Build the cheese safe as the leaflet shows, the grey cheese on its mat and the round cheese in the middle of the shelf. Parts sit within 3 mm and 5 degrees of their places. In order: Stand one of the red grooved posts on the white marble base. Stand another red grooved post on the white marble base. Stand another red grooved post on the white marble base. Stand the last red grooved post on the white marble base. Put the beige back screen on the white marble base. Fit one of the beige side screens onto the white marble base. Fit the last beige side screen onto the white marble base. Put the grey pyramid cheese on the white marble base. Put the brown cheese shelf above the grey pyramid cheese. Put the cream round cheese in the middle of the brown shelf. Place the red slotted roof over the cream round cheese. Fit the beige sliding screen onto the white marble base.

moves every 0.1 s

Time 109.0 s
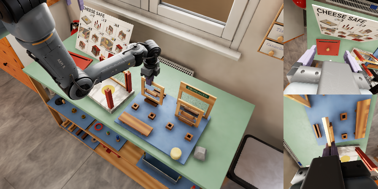C552 R509705428500600500444500417007e441638369 L400664542499600500584501445094e357623466

R499491499
R497490498
R494486496
R490482493
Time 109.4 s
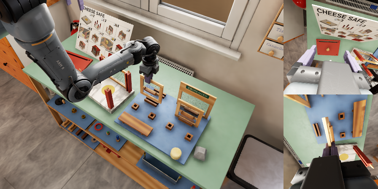C552 R507699426500600500444500417007e440638367 L400664542499600500584501445094e357623466

R486479490
R482478486500499500500
R479478485
R477480486500499500500
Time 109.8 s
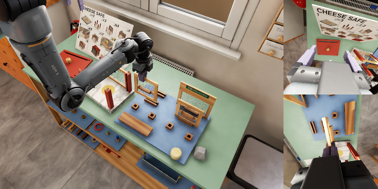C552 R500691421500600501445501417007e435639358 L400664542499600500584501445094e357623466

R476481487499498500500
R476481489499498500500
R476482495500497501500
R474484501500496501500
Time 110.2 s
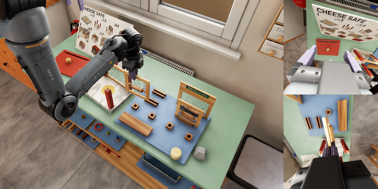C552 R489682417500600500448500415007e432639348 L400664542499600500584501445094e357623466

R472487508500495500500
R472489512500494500500
R471489514500493501500
R471488514500493500500
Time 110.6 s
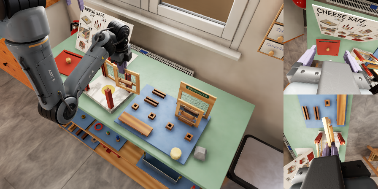C552 R475676422500600500457500410007e432638344 L400664542499600500584501445094e357623466

R472489514500494500500
R471491515500494501500
R471492517500493501500
R473492516500492500500
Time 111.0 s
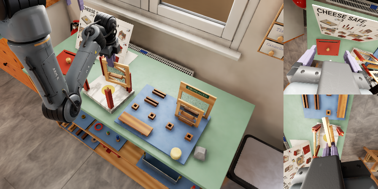C552 R464673428500600500465500406007e435638345 L400664542499600500584501445094e357623466

R474491515500489500500
R475492513500486500500
R479495512500485500500
R483497510500485501500
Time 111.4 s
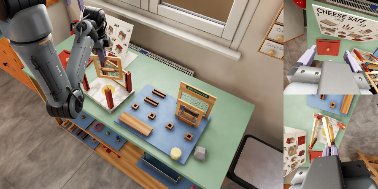C552 R452669434501600500487500401007e437638348 L400664542499600500584501445094e357623466

R485498507500484501500
R486499506500484500500
R488499505500485500500
R489499505500485500500
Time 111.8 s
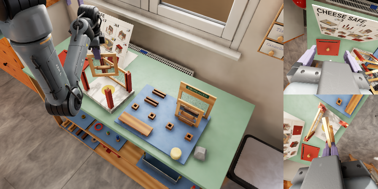C552 R446669437500600500510500401007e435639350 L400664542499600500584501445094e357623466

R489499505500484500500
R489499506500484500500
R489499507500484501500
R489498508500485501500
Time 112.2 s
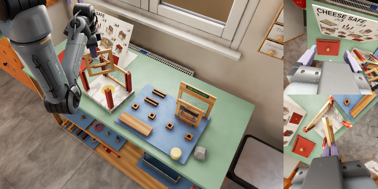C552 R441669440500600500534500406007e433639352 L400664542499600500584501445094e357623466

R489499509500485500500
R490500509500485500500
R490500510500484500500
R489500512501484500500
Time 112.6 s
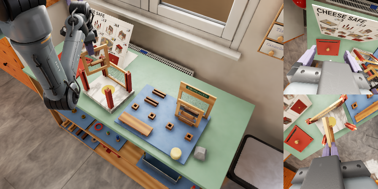C552 R436668444500600500556500417007e432639356 L400664542499600500584501445094e357623466

R489500515501485500500
R490499516500485500500
R492499517500486500500
R492499517500489500500
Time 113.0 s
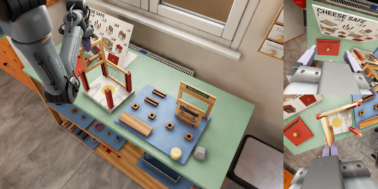C552 R432669451500600500572500431007e430639363 L400664542499600500584501445094e357623466

R494500513500492500500
R496499509500495500500
R498499505500497500500
hold
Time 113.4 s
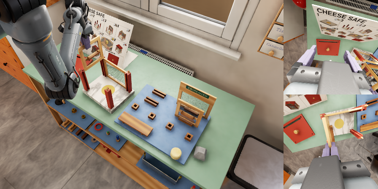C552 R430668454500600500577500436007e429639367 L400664542499600500584501445094e357623466

hold
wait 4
R499501501
R497502502
R495502503
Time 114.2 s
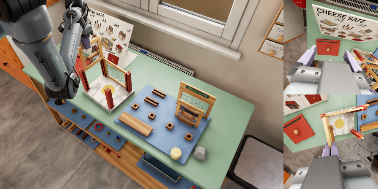C552 R430669455500600500577500436007e429639368 L400664542499600500584501445094e357623466

R494501504
R494501505
R494502505
R494502504
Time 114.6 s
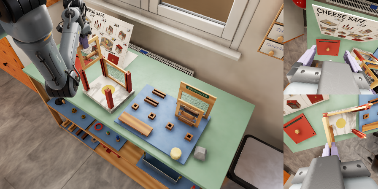C552 R427669456500600500577500436007e429638369 L400664542499600500584501445094e357623466

R496501503
R498500502
hold
hold
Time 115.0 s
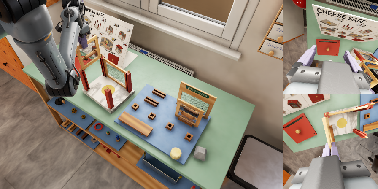C552 R426670457500600500577500436007e429638370 L400664542499600500584501445094e357623466

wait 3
R500501500
R500502500
R500503501
R499504501
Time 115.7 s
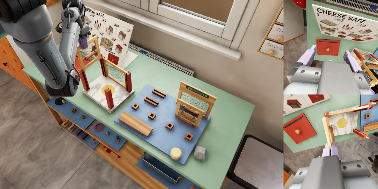C552 R426671458500600500577500436007e429638370 L400664542499600500584501445094e357623466

R500505501
R500505500
R500504500
R500503500
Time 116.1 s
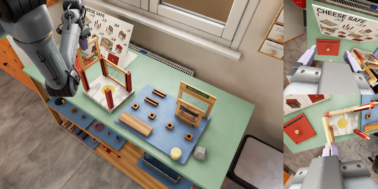C552 R426673458500600500577500436007e429638370 L400664542499600500584501445094e357623466

R501503499
R500504499
R499504499
R499504500
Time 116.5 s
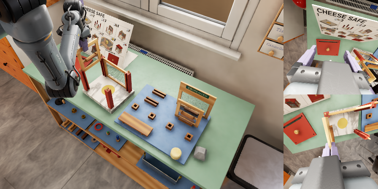C552 R426675457500600500577500436007e429638369 L400664542499600500584501445094e357623466

R500504500
R500503500
hold
R500501500
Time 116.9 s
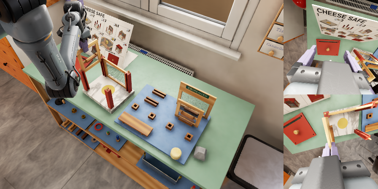C552 R426676457500600500577500436007e429638369 L400664542499600500584501445094e357623466

hold
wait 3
R500501500
R500502501
R501503500
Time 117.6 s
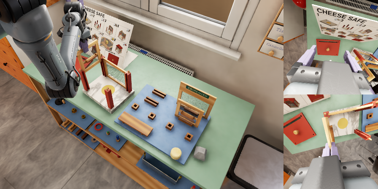C552 R426677457500600500577500436007e429639368 L400664542499600500584501445094e357623466

R500503500
R500505500
R500506500
R501506500
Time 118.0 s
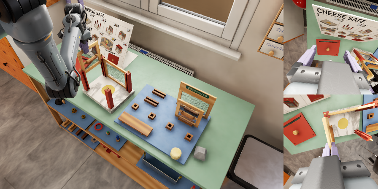C552 R426679458500600500577500436007e430639368 L400664542499600500584501445094e357623466

R500506500
R500505500
R500505500
R500505500
